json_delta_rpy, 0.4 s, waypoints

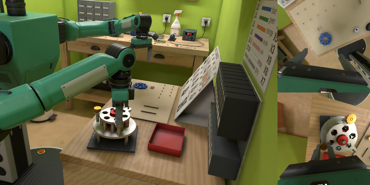R 588 -260 118, 1 0 -100, -34 94 0, 23. L 534 320 157, 0 0 -100, -64 -77 0, 110. Camera 766 -878 503, -17 90 -41, 98 21 6

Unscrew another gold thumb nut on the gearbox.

{"right": {"position": {"x": -0.1, "y": 0.3, "z": 0.1}, "rotation": {"roll": 0.0, "pitch": 0.1, "yaw": 11.0}, "grip": 0.17}, "left": {"position": {"x": -0.1, "y": 0.1, "z": 0.0}, "rotation": {"roll": -0.1, "pitch": 0.0, "yaw": 0.0}}}
